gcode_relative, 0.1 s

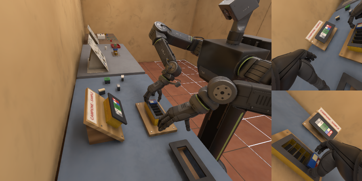R 465 6 91, 0 -1 -100, 100 0 0, 54, tips 12 6 104, 20 72 105, 5 73 105, -8 34 55, -18 33 50. L 500 281 172, 0 0 -100, -91 41 0, 81, tips 13 10 103, 18 -89 104, 3 -90 105, -11 -90 102, -24 -88 86. Base. Camera 748 598 539, -25 -82 -51, -96 27 4

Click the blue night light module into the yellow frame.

T1 G91 G1 X-0.3 Y-0.3 Z-1.2 A0.0 B0.0 C0.0 S53.9
